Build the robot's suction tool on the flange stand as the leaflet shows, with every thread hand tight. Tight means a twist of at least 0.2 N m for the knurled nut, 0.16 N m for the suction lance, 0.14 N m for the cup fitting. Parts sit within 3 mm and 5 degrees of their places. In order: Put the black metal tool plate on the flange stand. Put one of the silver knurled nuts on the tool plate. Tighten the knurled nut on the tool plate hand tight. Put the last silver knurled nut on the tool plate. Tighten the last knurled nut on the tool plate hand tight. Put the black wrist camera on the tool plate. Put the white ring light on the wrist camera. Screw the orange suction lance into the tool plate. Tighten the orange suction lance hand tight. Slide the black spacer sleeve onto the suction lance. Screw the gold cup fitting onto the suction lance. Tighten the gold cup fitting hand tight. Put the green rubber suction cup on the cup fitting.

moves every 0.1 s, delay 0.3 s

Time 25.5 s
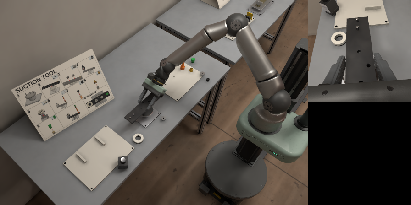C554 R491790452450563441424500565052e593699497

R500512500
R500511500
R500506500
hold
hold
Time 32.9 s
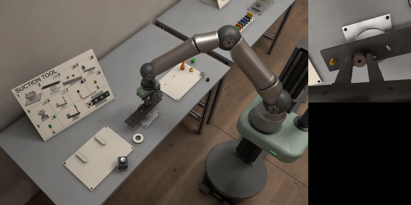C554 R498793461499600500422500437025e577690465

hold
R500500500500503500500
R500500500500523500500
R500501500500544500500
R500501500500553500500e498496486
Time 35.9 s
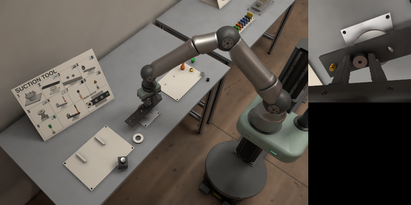C554 R498796460500600500425500434031e576690465

R500501500500446500500
R500501500499446500500
R500500499500445500500e502511517
R500500500500445500500
R500500501500445500500
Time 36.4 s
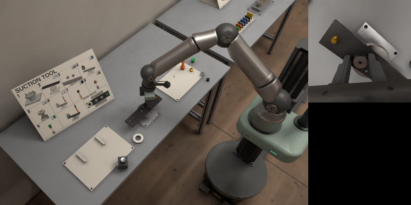C554 R499796460500600500519500402031e577694475

R500500500500446500500e501512516
R500500500500446500500
R500500500500445500500
R500500500500445500500e500514514
R500501500500445500500
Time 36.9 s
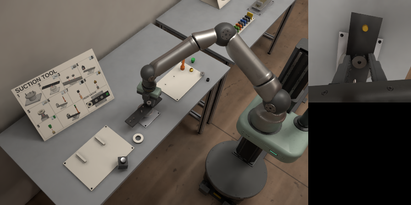C554 R499795460500600500594500467031e578700484

R500501501500445500500
R500500499500453500483e500513511
R500500500500492500500
R500500500500533500500
R501500501500552500500e499488489
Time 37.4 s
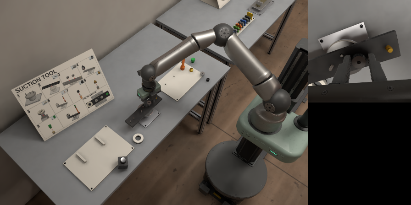C554 R499796460500600500577500564031e579707491

R501500501500556500500
R501500501500556500500
R501500501500556500500e499487486
R501500501501556499500
R501500501500556499500
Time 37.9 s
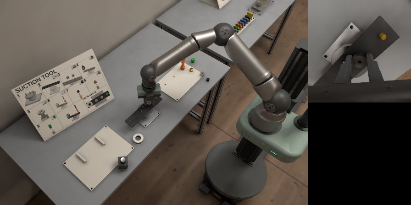C554 R498796460500600500600500503024e578704488

R501500501500556500500e499488485
R501500501501556499500
R501500501500555499500
R501500501500555500500e499490484
R501500501501556500500
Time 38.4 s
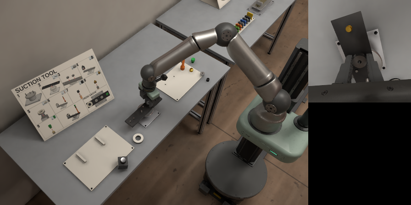C554 R498796460499600499553500415024e578698480

R501500501500556499500
R501500501500555500500e498493484
R501500501501555500500
R501500501500555499500
R501500500500555500500e497495484
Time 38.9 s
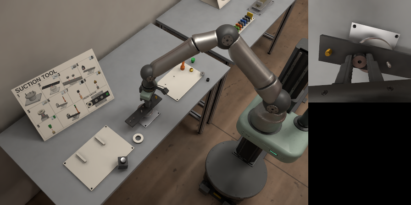C554 R498796460500600500453499412024e577692470

R501500500501556500500
R501500500500556499500
R501500500500555500500
R501500500501555500500e497497484
R501500500500555499500
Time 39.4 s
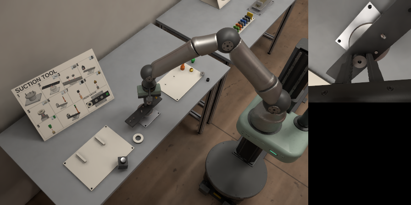C554 R498796460500600500400500496024e575689461

R501500500500555500500
R501500500501555500500
R501500500500551499500
R501500500500531499500e498500493
R501500500501511500500
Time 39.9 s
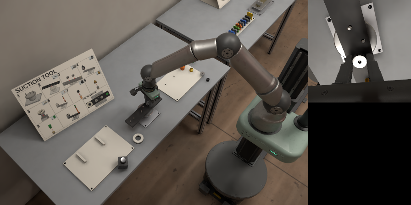C554 R498796460500600500447500585024e574687452

hold
hold
R501500501500476499510
R501500500500453499507
R500500500500445500500
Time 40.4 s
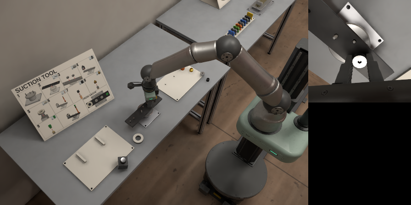C554 R498796460499600500483500599024e573687448

R499500500500445500500e503502519
R499500500500445500500
R500500501500445500500
R500500499500445500500e503504518
R500500500500446500500
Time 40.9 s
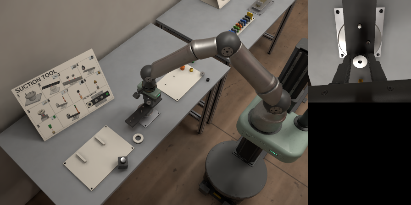C554 R499796460500600500414500551031e574688454

R500500501499446500500
R500500500500445499500e502506519
R500500500500445500500
R500500500500446500500
R500500500500446500500
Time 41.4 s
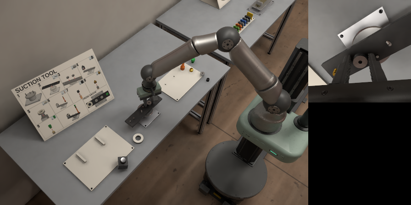C554 R499796460500600500413500451031e576690463

R499500500500446500500e502510519
R500500500500445499500
R501501501500445499500
R500501500500446500500e502510517
R500500500500446500500
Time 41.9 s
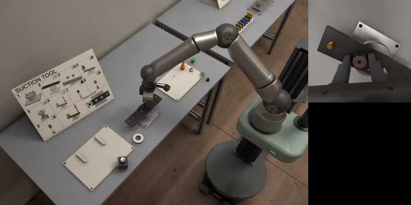C554 R499796460500600500498500400031e577693473

R500500500500445500500
R500500499499445500500e501513517
R500501500500446499500
R500500501500446500500
R500500499500445500500e502514515
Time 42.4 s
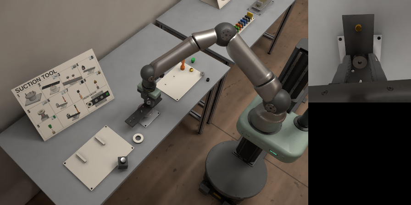C554 R499796460500600500586500448031e578699482

R500501500500453500484
R499501500500492500500
R501499500500533500500
R501499500500551500500e500488489
R501499500500555500500
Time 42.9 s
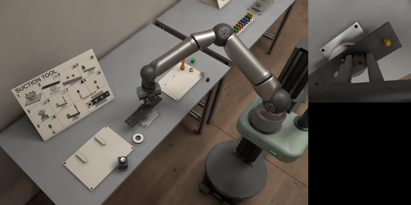C554 R498796460500600500594500535024e578706490

R501499500500555500500
R500499500500555500500e499488485
R500499500500555500500
R500499500500555500500
R500499500500555500500e498490484
